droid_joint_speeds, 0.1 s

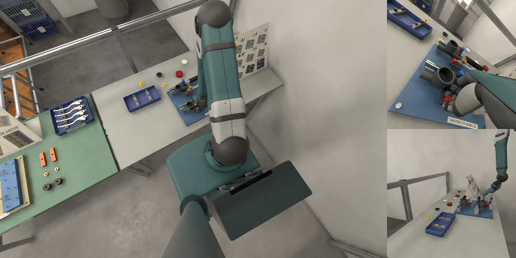R joints 15 54 135 -36 0, 413 -78 82, -15 4 -99, 95 -26 -16, 8, tips 15 35 124, 24 59 125, 6 58 124. Torso joints 857. Base. Head -25 68. Camera -8 149 934, 34 -16 -93, -42 -91 0

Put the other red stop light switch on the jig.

[0.00, 0.00, 0.00, 0.00, 0.00, 1.00, 0.000, 0.000, 0.000, 0.000, 0.000, 0.000, 0.000, 0.000, 0.000, 0.000, 0.000, 0.000, 0.00, 0.00, 0.00]
